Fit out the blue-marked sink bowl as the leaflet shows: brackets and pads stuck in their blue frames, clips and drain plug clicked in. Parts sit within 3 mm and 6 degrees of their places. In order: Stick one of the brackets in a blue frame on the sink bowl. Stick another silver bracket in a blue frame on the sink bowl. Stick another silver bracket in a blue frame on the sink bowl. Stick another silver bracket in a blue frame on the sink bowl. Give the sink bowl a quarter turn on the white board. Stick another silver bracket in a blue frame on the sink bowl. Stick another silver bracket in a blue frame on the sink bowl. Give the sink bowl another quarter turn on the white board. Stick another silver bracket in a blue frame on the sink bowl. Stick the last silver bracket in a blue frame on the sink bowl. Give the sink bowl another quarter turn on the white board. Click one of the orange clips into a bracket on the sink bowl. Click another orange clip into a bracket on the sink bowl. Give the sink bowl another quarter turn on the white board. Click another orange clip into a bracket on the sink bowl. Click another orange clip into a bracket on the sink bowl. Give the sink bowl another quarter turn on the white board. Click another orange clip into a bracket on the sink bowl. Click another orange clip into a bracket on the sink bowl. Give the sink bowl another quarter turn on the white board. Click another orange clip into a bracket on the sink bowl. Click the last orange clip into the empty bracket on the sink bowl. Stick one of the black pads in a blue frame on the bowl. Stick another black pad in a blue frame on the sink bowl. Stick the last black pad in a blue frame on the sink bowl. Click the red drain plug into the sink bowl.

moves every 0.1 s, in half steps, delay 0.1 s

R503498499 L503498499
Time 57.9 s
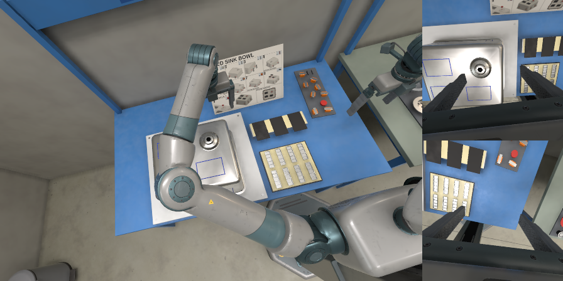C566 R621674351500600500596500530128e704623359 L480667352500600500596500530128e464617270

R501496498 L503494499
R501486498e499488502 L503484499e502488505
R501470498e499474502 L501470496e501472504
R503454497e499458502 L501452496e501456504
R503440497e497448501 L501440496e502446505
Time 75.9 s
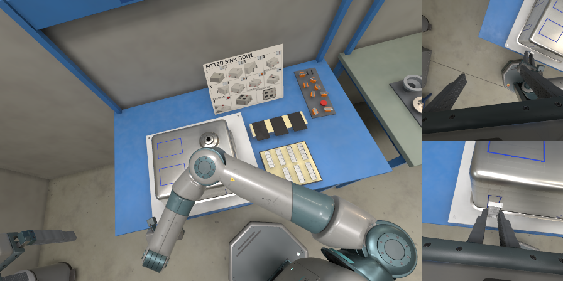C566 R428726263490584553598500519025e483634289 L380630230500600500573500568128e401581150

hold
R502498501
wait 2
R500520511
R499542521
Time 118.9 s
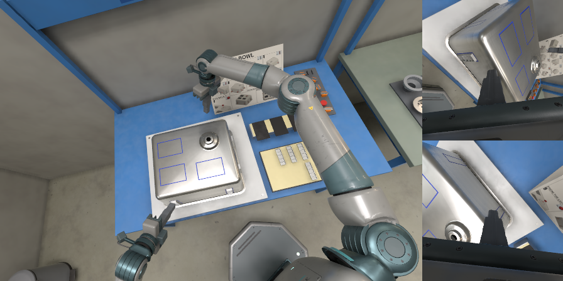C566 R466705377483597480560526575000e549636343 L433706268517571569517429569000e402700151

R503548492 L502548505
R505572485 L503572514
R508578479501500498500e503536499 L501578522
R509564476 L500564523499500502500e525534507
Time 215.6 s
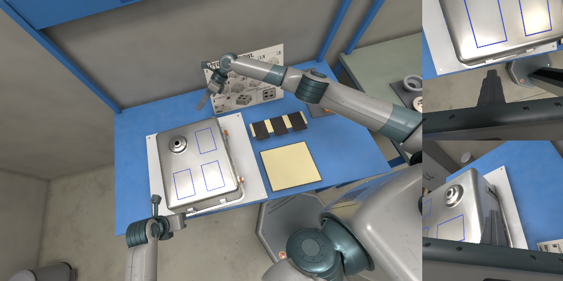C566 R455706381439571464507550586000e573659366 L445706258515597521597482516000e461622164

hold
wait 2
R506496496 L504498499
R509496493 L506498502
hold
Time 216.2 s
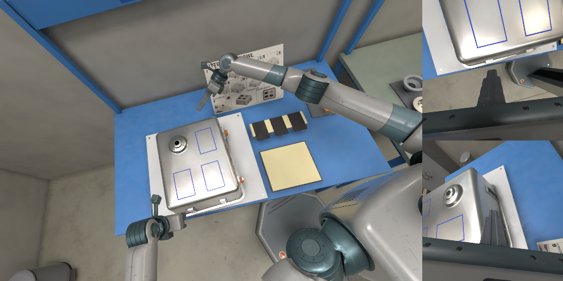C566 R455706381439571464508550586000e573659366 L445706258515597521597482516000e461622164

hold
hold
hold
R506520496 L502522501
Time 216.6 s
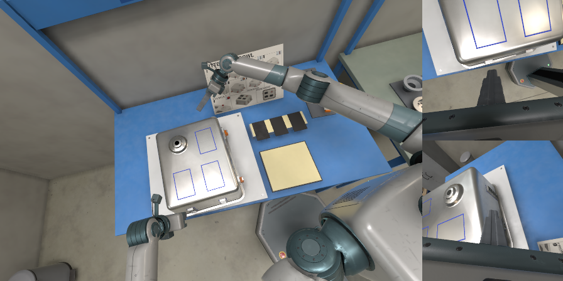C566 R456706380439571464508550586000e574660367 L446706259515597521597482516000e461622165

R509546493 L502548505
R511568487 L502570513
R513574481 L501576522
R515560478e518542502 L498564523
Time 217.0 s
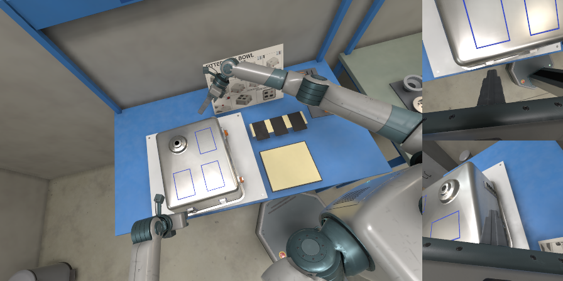C566 R457717378439571464508550586000e575666366 L445717261515597521597482515000e458625168

R515544476 L498544523
R516522480 L495522515
R519508483 L491508512502500501500
R523500489 L484502509
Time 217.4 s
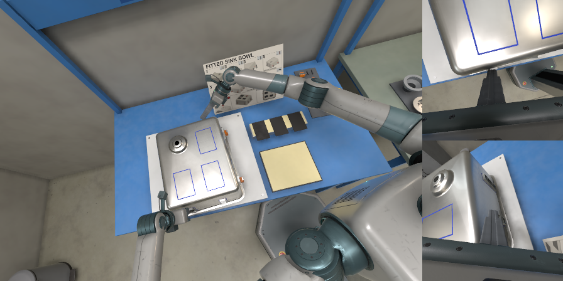C566 R458721376439571465508550586000e579671368 L444721263515597521597482516000e455628171

R527498491 L478498507
R535498491 L471498511
R543498486498500499500 L465496515
R547500481 L462496518
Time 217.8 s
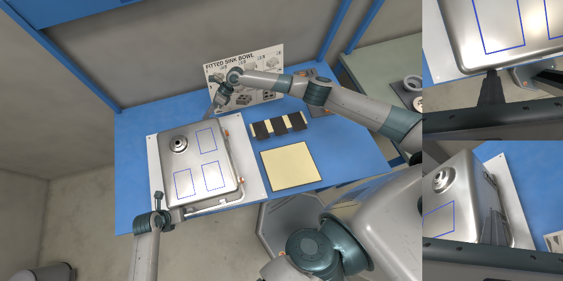C566 R463721375438571466509549587000e586674372 L439722264516597520597481516000e454630172

R549500477 L461494520
R548500475 L460496522
R547500470 L459496524
R546500468 L461496526
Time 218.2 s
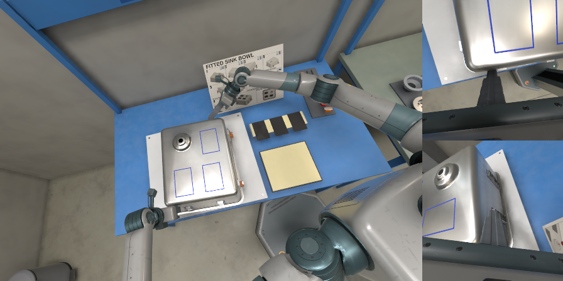C566 R470721374438571467509549587000e595677377 L433721265516597520597481516000e452633175

R545500465 L462496529
R544500461 L461496531
R541500457 L463496531
R539500457e531510509 L464496534
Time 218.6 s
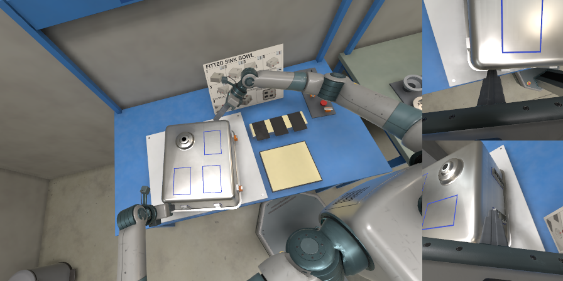C566 R477721371438571467510549587000e603680380 L426721268515597519597481516000e450636179

R537500456 L466496535
R536500454 L465496536
R534500453 L467496537
R533500450 L469496540
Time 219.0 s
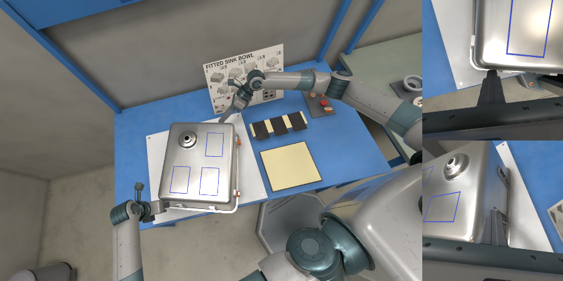C566 R483721367438571467510549587000e609681382 L420721271515597519597482516000e447639183

R533500450 L470496540
R531500450 L472496543
R529500449 L473496544
R528500446 L473496544
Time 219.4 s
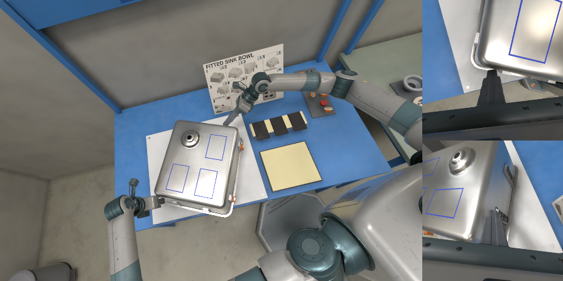C566 R488721363439572467510548587000e614682384 L414721275515597519597482516000e445643188

R526500446 L477494545
R526500446 L477494545
R526500446 L478494547
R526500446 L480494548
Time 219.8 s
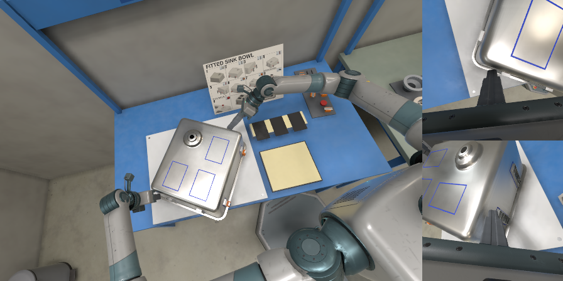C566 R494721357439572467509549587000e619684385 L409722281514597519597483516000e443647194

R524500445 L482494549
R522500446 L484494550
R522500446 L484494550
R522500446e509510499 L486494550
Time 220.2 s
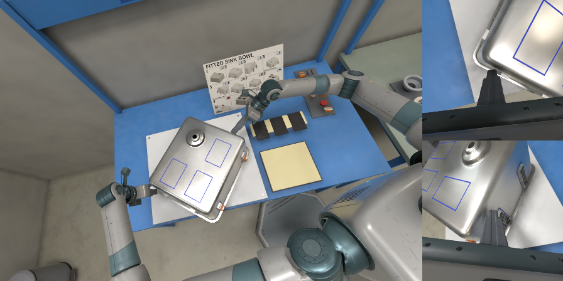C566 R497721352439572466510549587000e623685385 L405722286514597519597483516000e441651200

R520500445 L488494551e486518555
R518500445 L490494552
R516498444 L491494554
R514500443 L492494552
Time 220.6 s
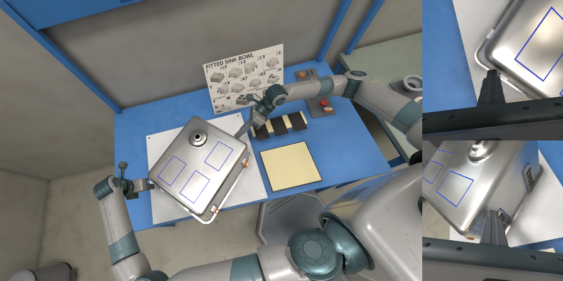C566 R501721346438571466510549586000e625686385 L401722292514597519597483516000e439653207

R514500443 L493494553
R513500441 L495494554
R511500440 L497494554
R508498443 L499494555
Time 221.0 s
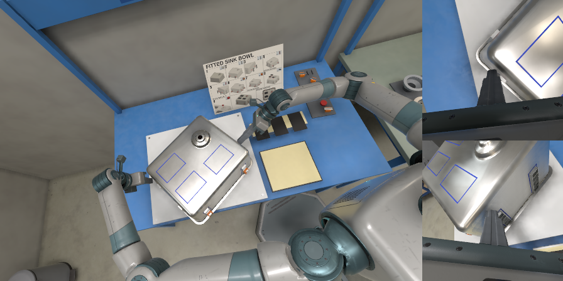C566 R504721339438571466510550586000e627688384 L398722299513597520597483517000e438655215

R506500443 L501494556
R504500442 L503494556
R502500441 L505494555
R502500441 L507494556
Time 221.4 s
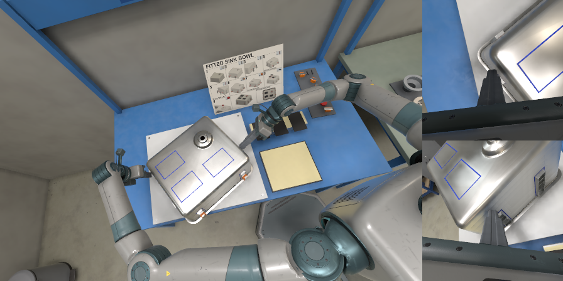C566 R506721333439571466510550586000e626689383 L396722306513597520597483517000e438657223

R498500442 L510494555
R498500442 L512492555
R495500443 L512494555
R493500442 L514492554
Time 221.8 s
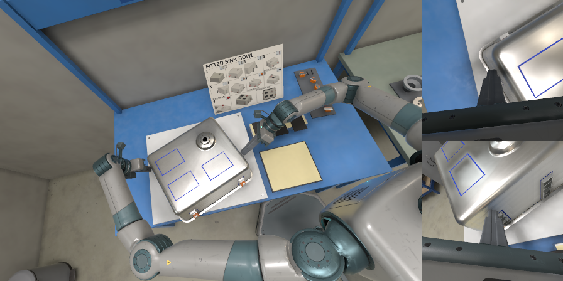C566 R507721325439571466509550586000e624691382 L395722313513597520597484517000e438658230

R491500442 L516492555
R489500443 L519492554
R488500445 L521492554
R487500448 L520492550
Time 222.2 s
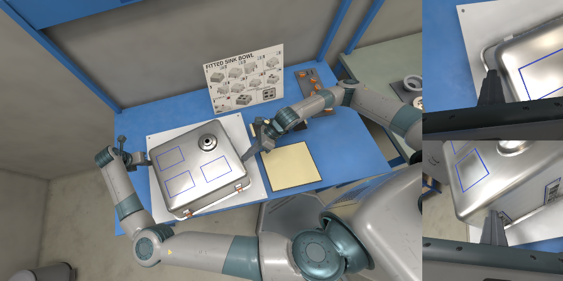C566 R507721318439571465509550586000e621693380 L395722320512597520597484517000e438659237

R485500452 L523492547
R487500461 L522492538
R486500467 L521492531
R487500476
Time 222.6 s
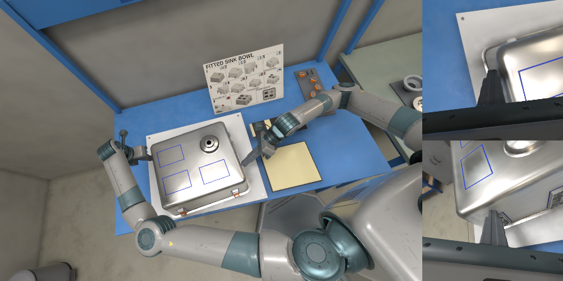C566 R507720312439571464509550586000e618695378 L396722326513597521597484517000e438659243

hold
hold
hold
hold
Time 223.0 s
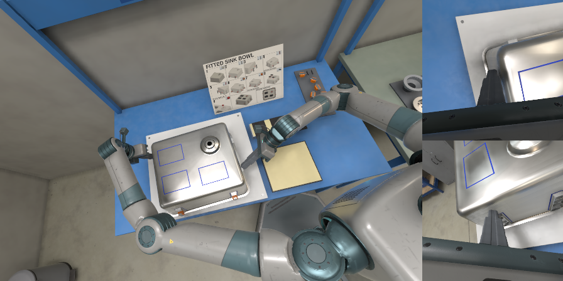C566 R506720310440571464508550586000e617696377 L396722327513597521597484517000e438659244

R513494505502500501500 L501484498501500498500
R534488512505498498500 L486470491498498499500
R559486530515494495500 L479444482495494502500
R580490550526488492540e539444544 L485424471492490505500
R593502572541480487540e540422553 L516408461485484507500e490454479
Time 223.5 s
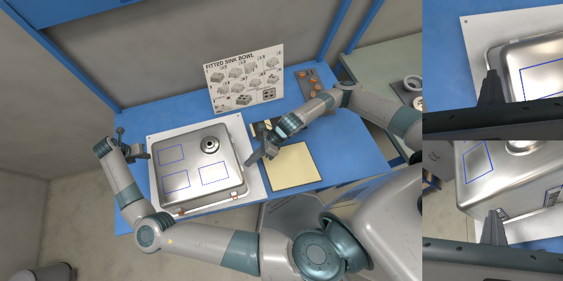C566 R513719314442575467506544589003e621691381 L393715325511597519597485520000e438656244

R599510589549474482540e540410555 L549402454479476510500
R605518602555468477510e538400552 L590420452475468510500
R606522611556464474500e539404546 L620448456475464510500
R609524616557460472500 L643478465478466507500
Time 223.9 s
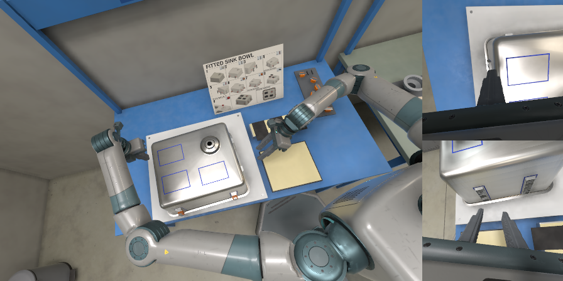C566 R529722330454587482494517598044e629677390 L404702318503600509593494536000e436650235

R608526618556458469500 L653496471483468505500
R607526620553456466500 L658504475489472502500
R609524621551456465500 L657502478492476499500
R612524619549456465500 L644500480497482497500
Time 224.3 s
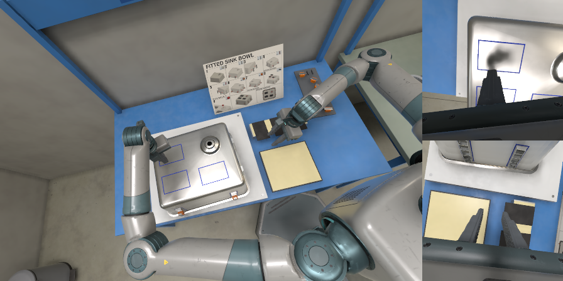C566 R546726349472596501471490595044e636664395 L428702314499600502586500551000e437651229

R612522619549454465500 L623498483497486497500
R613522618547454464500e545444512 L597498486
R613522618548454462500 L572500490499494497500
R613520618546454461500 L544502495
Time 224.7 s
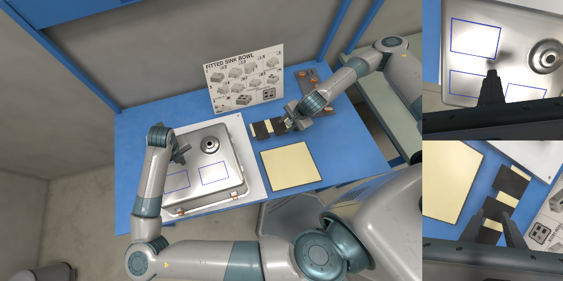C566 R566731371490596525441474577044e644655397 L446702312499600501582501557000e437652228

R611520617547456460500
R611520617545456457500 L510500497499500497500
R609522614545458457500
R611522617544460454500e532480499 L504498499
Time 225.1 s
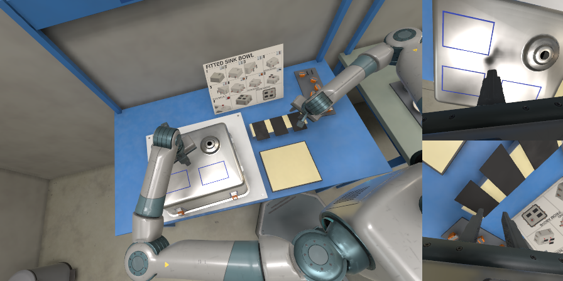C566 R582734388501589545421473555044e652651397 L447702311500600500582500557000e437652228

R608524618543464452500
R609526621539466450500
R606528617537472450500
R598526606530478458500
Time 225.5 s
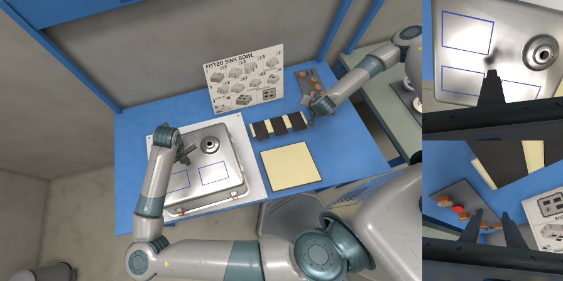C566 R599738407512575565407487533044e658649397 L447702311500600500582500557000e437652229

R584524590523484466500
R564520570515490478500
R546516549507494486500e534518493
R528508527e528518493
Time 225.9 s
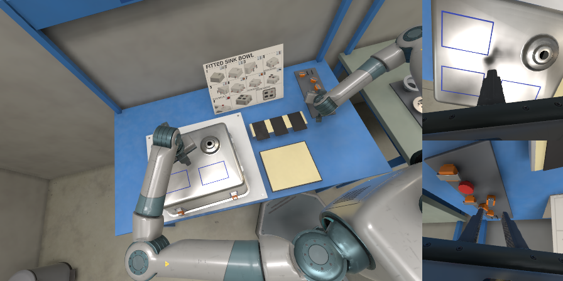C566 R610742420518565573403499525044e663650397 L448702311500600500582500557000e437652229

R514504514
hold
hold
R501498498 L501498498
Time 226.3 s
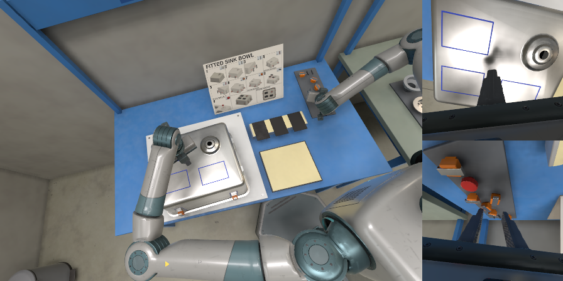C566 R612743422519565574403500525044e666651396 L447702311500600500582500557000e437652229

hold
hold
hold
R500498500
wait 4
R504516508503500499500
R505532517
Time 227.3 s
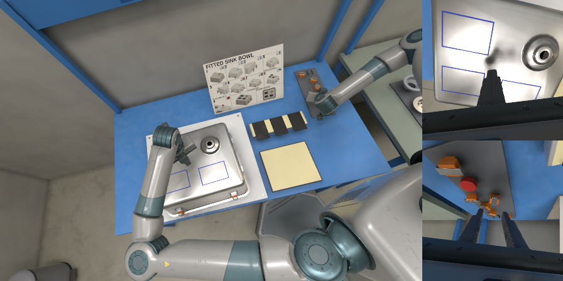C566 R612743422519565574403500525044e665651396 L447702311500600500582500557000e437652229

R504546518e498540495
R503546514e505550491
R504540508e507544492
R506528502
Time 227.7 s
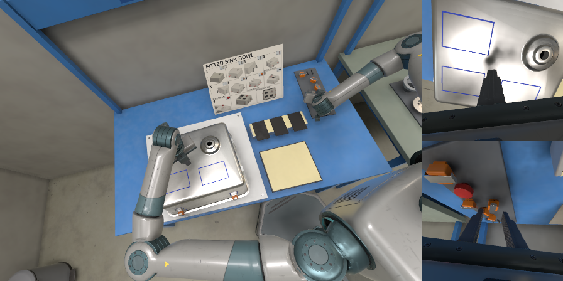C566 R612751425520564574403501525044e665658395 L447702311500600500582500557000e437652229

hold
R503506499500498500460
R503502499500498500460
R503500499500500500460
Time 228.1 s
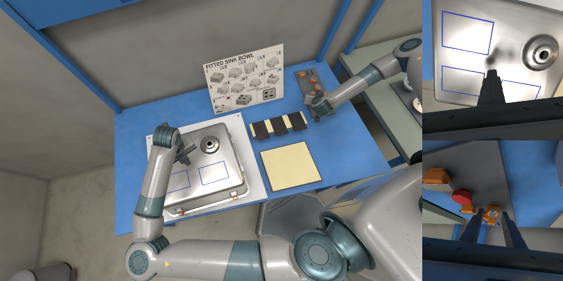C566 R612753425519564574403500524023e666660395 L447702311500600500582500557000e437652229

R503500499500500500490
R501500498500500500490
R501500498500500500490
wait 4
R499482497499500502500 L503506499
R494464494499500504500 L503514499
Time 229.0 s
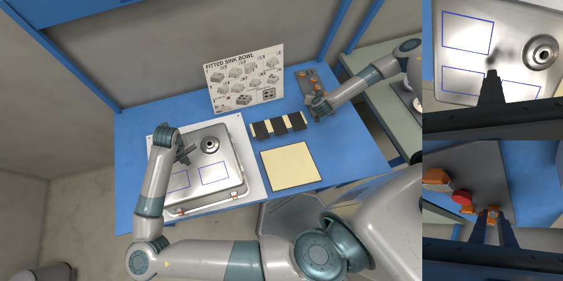C566 R612753425519564574403501525023e666660395 L447702311500600500582500557000e437652229

R480444484494504511500 L503524499
R460432469489506519500 L503528499
R430432447479512533500 L501528498
R405440427472516543500 L501528498
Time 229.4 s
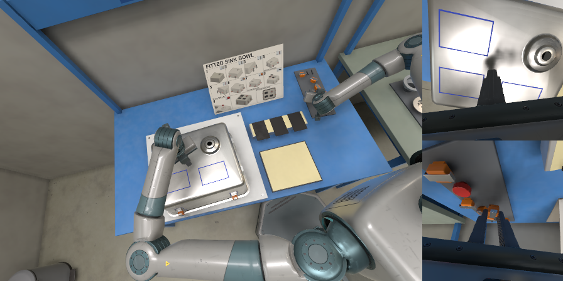C566 R608744422516568571404495527023e668655395 L448706312500600500582500557000e437654228

R385454413464522551500e476484506 L503522499
R372464407461524554500e464494506 L503516499
R367474403457528554500e457502506 L503510499
R366480400456530552500 L503508499
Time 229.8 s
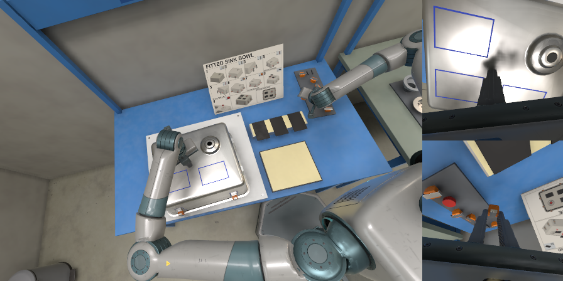C566 R589737409503583556412476541023e663653396 L447710312500600500582500557000e437655228

R366482400454530551500 L503508499
R364484399454532549500 L503510499
R364484399452532549500 L503512499e500500500
R364484399453532547500 L503516499
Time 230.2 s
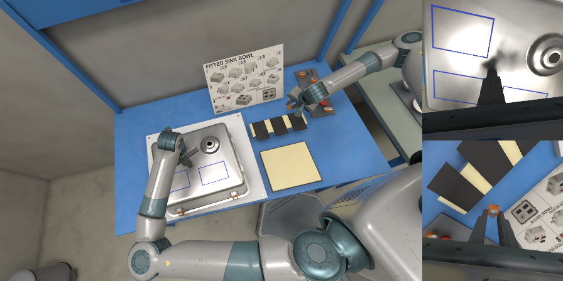C566 R567734392486593534430466563023e655658396 L447711312500600500582500557000e437655228

R364484401451532546500 L503522499
R364482401450532544500e452550491 L504526499
R364482401448530543500 L506532500
R364480401447528540500 L506536500500500500500
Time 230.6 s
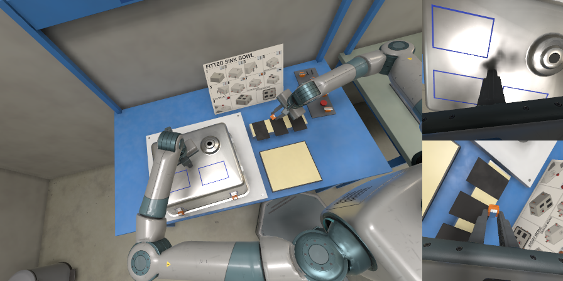C566 R543731374465593511454473584023e646665395 L447711312500600500582500557000e437655228

R364482401447526536500
R365480404450522531500
R378484413457518525500
R395486426468514518500
